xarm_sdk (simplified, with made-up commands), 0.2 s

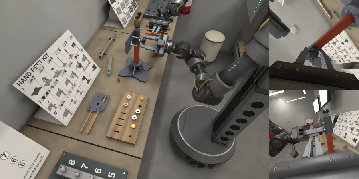R 537 -11 226, 1 100 0, 100 -1 0, 10. L 569 86 224, 100 -1 0, 0 82 -57, 44. Base. Camera 364 856 771, 20 -61 -77, -95 -33 1
right.set_servo_cartesian([537.4, -10.9, 225.6, 6.6, -89.9, -97.5])
right.set_gripper_position(75)
left.set_servo_cartesian([569.0, 85.7, 223.9, -90.3, 55.0, -90.7])
left.set_gripper_position(343)
base.move(0.0, 0.0, 0.0)

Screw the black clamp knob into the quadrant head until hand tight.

right.set_servo_cartesian([537.6, -10.7, 225.4, -14.3, -89.9, -76.6])
right.set_gripper_position(76)
left.set_servo_cartesian([569.5, 84.7, 223.6, -89.7, 39.5, -90.2])
